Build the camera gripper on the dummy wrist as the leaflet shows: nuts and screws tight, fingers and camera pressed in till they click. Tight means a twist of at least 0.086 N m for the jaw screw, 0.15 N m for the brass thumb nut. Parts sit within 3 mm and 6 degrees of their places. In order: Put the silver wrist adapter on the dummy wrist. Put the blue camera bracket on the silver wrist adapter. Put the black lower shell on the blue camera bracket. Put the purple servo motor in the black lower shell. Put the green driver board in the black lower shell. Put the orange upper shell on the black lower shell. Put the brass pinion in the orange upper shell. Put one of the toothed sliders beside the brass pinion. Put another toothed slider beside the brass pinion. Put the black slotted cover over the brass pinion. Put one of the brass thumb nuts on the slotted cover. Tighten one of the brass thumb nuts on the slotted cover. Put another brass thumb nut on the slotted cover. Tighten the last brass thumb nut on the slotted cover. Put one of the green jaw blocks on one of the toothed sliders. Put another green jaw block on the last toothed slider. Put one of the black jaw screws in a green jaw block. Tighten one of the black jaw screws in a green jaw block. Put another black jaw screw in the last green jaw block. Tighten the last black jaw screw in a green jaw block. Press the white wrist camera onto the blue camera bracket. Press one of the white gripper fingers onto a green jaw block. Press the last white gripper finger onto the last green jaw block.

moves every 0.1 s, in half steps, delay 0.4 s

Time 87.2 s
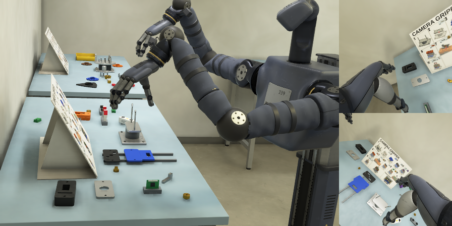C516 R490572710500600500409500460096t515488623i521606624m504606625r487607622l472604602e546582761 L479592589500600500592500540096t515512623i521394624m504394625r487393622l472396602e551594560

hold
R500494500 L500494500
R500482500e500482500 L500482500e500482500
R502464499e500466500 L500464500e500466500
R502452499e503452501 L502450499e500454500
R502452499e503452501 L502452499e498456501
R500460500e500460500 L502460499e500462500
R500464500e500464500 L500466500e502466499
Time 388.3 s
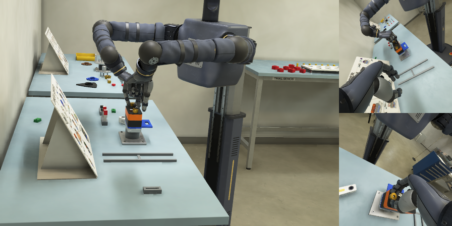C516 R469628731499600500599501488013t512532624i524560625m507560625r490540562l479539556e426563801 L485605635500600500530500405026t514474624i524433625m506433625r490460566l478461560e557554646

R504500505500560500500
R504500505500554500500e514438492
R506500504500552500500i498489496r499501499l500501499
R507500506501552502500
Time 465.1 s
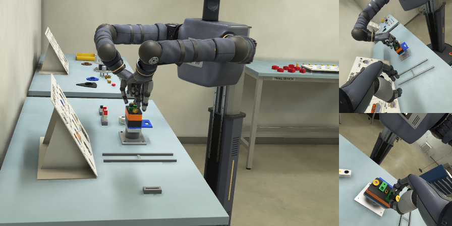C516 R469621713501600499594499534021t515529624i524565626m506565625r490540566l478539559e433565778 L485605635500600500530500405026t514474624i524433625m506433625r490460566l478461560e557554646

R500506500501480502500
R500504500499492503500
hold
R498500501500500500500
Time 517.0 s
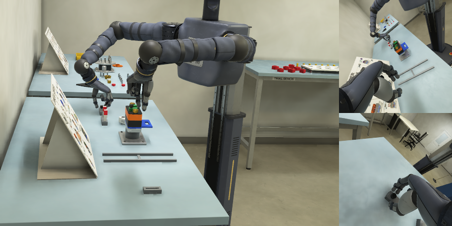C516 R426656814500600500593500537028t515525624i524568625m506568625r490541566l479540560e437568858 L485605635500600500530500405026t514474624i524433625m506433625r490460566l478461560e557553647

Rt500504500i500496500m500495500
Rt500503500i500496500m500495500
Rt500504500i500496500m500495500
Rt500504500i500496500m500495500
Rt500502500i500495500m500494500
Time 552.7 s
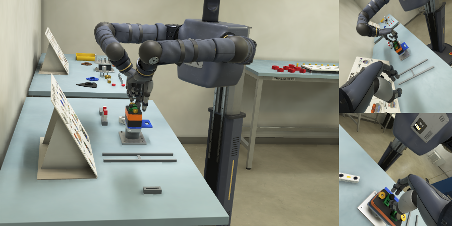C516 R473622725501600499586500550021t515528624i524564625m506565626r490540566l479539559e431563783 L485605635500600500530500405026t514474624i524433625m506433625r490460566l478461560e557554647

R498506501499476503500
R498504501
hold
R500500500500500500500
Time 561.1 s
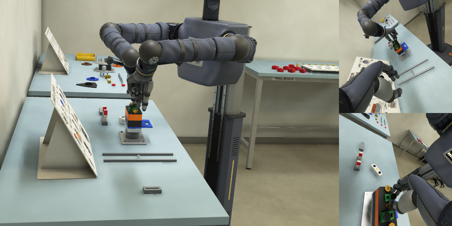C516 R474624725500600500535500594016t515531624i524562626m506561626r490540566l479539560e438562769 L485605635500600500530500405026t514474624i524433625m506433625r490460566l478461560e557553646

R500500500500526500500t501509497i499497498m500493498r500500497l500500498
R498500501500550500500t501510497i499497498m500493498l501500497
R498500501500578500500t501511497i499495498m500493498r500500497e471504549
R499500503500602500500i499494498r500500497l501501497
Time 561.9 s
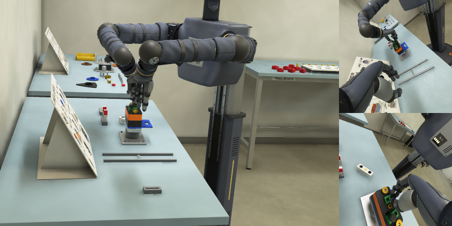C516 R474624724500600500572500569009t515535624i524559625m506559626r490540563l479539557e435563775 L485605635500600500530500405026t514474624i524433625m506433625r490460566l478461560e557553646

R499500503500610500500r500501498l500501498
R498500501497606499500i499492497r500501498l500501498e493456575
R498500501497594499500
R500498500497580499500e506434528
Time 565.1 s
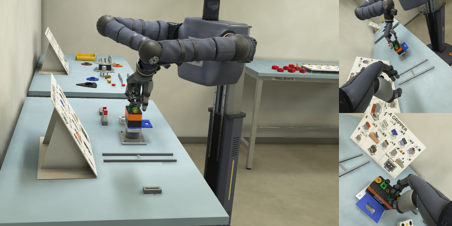C516 R474624725500600500408500461015t516531624i524561625m507561626r490543556l478542551e433555779 L485605635500600500530500405026t514474624i524433625m506433625r490460566l478461560e557553646

R499494503499390498500t499500500r500500504l500500503e477478619
R499498503499390498500r500500502l500500502
R500500500499400498500r500500502e499470568
R499500498499412498500r500500502e509446531
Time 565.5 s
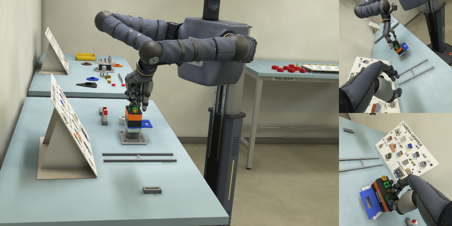C516 R474622725500600501436500423022t516528624i524565626m507565625r490541561l478540556e429552789 L485605635500600500530500405026t514474624i524433625m506433625r490460566l478461560e557553646

R499498498499428498500r500500502l501500501
R499498498497442499500
R497498499497448499500e502496499
R497500499500448500500
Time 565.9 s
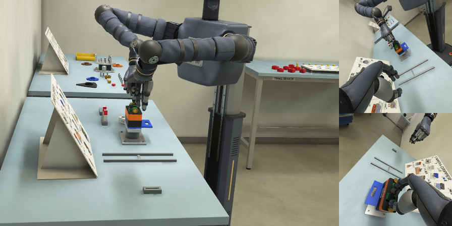C516 R474622726499600501507501400022t515528624i524565626m507565625r490541565l478540558e426546809 L485604635500600500530500405026t514474624i524433625m506433625r490460566l478461560e557553646

R499500498500442500500e483572505
R500500500499430498500
R498500501501414497500
R500500500500398500500
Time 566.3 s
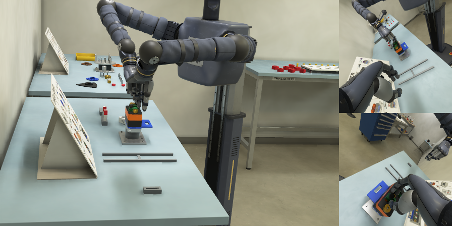C516 R473621725499600500549500413022t515528624i524565626m507565625r490541566l479540559e428539810 L485605635500600500530500405026t514474624i524433625m506433625r490460566l478461560e557553646

R502500499500390500500e507544421
R503500497500386500500
R501500497500386500500e525512400
R502502499501386502500
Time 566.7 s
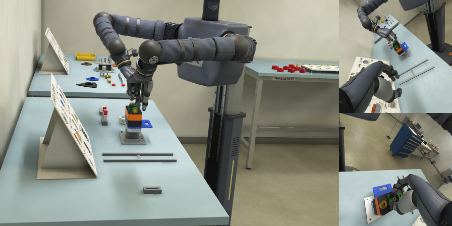C516 R473621725500600500588500452022t515528624i524565626m507565625r490541566l479540559e425554808 L485604635500600500530500405026t514474624i524433625m506433625r490460566l478461560e557553646

R500502500501390502500e537486408
R502504499501400502500
R499504498502416504500e533486436
R499508498500432504500
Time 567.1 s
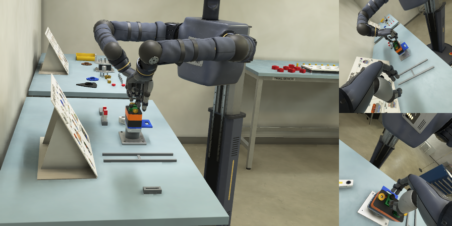C516 R473621725501600499595499532022t515528624i524565626m507565625r490541566l479540559e428561790 L485605635500600500530500405026t514474624i524433625m506433625r490460566l478461560e557553646

R500510500499452503500
R501510502501470502500
R498506501501484502500
hold
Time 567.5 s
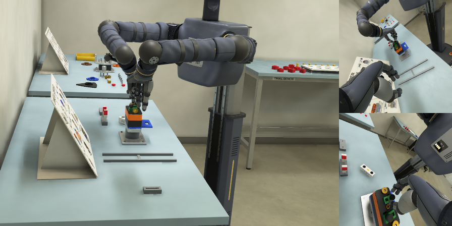C516 R474622724501600500553499585022t515528624i524565626m507565625r490541566l479540559e436560774 L485604635500600500530500405026t514474624i524433625m506433625r490460566l478461560e557553646

hold
R500500500500500500500
hold
hold
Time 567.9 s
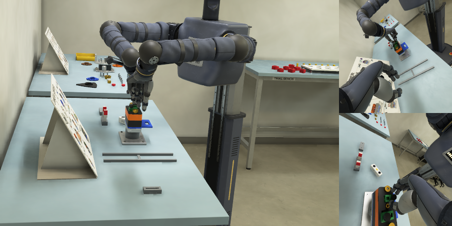C516 R473624725500600500535500594022t515528624i524565626m507565625r490541566l479540559e439560769 L485605635500600500530500405026t514474624i524433625m506433625r490460566l478461560e557553646

Rt500505500i500494500m500495500
hold
Rt500505500i500494500m500495500
Rt500504500i499494500m500495500
R500500500500502500500t500499500i500494500m499500500
R500502500500508500500t500499500i500494500
R500502500500526500500t501506498i499498498m499497498r500500499e492500512
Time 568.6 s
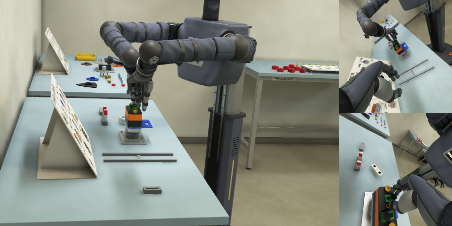C516 R473624725500600500535500594015t515532624i524561626m507562625r490541566l479540559e439560769 L485605635500600500530500405026t514474624i524433625m506433625r490460566l478461560e557553646

R501500502500550500500t501511497i498497498m500494498r500500497l500500498
R499500503498578501500i499498498e473502549 Le498498501
R499500503498602501500t501510498i499496499m500493498r500500497l501500497
R498498501500612500500t501510497m500492497r500500497e462500584
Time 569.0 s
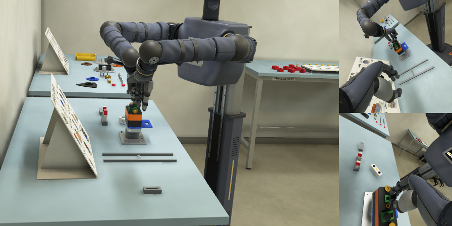C516 R473624724500600500537500593011t515531625i524555626m506561626r490541566l479540559e438560769 L485605635500600500530500405026t514474624i524433625m506433625r490460566l478461560e557553646

R498500501499616498500t501511497r500500497l501500498 Le502502499
R499500503499616498500t501512496i499495498m499490496r500500497l500500498e469490600
R498500501498614501500t501513496m499490496r500500497l500500498
R496500502498610501500l500500498e487464586
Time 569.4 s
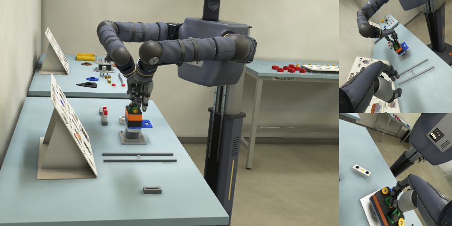C516 R474624725499600500579501561008t515535624i523554625m506561626r490541563l479540557e433561779 L485605635500600500530500405026t514474624i524433625m506433625r490460566l478461560e557552647

R496500502498606501500t500512496r500501497l500501498
R496500500498594501500l500501498
R496500500498582501500e514412518
R494500501498566501500
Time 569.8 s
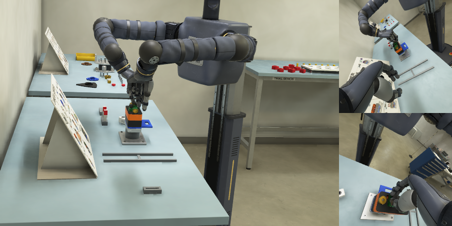C516 R474624725499600501598501481007t515535624i523553625m506561626r490540560l479540554e426559799 L485604635500600500530500405026t514474624i524433625m506433625r490460566l478461560e557552646

R494500502500554500500m500488495r499501499l500501499e518434492
R494500502500550500500e502488506
R493502503501552502500
R493502505501560502500
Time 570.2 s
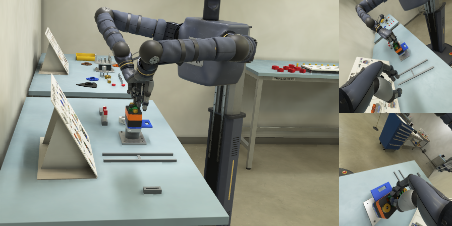C516 R474624725500600501563501422006t515536624i524554625m506561626r490541557l479541552e426546808 L485604635500600500530500405026t514474624i524433625m506433625r490460566l478461560e557553646

R493500503499574503500e492544492
R492500501499588503500e496542469
R494500501499602503500e501536436
R492500501501610502500
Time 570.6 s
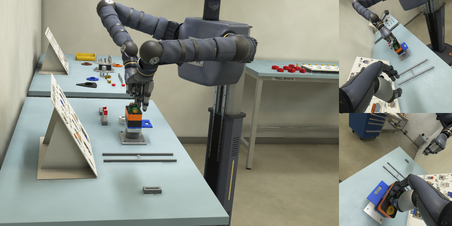C516 R475624725501600501529500404006t515536624i524553625m507562626r490542556l478542551e428540808 L485605635500600500530500405026t514474624i524433625m506433625r490460566l478461560e557553646

R493500503502606504500t501510497i499497499m498487494r500501499e519522396
R493500503502594504500e526516402
R493500505502576504500e527514421
R492500508502558504500t504512496i499499499m499486494
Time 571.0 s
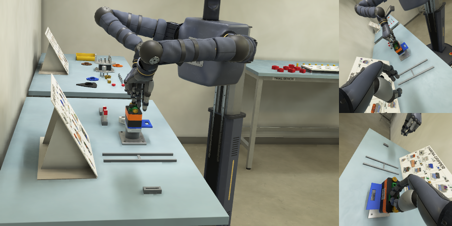C516 R475624725501600500468501405006t515536624i524553625m507562626r490542556l478542551e427549802 L485605635500600500530500405026t514474624i524433625m506433625r490460566l478461560e557553646

R494500507502540504500
R495498504501524502500
R495498504501512502500t505512496i500501501
hold
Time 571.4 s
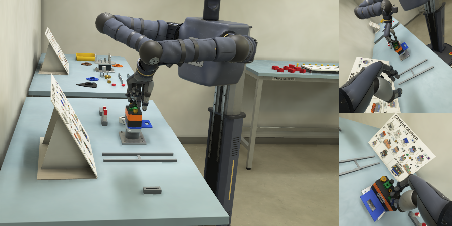C516 R475624724501600499416501446006t512536624i523551624m506562626r490543556l478542551e431553783 L485605635500600500530500405026t514474624i524433625m506433625r490460566l478461560e557553646

R495498504
hold
Rt504509498m500491496
Rt501503499m500497499
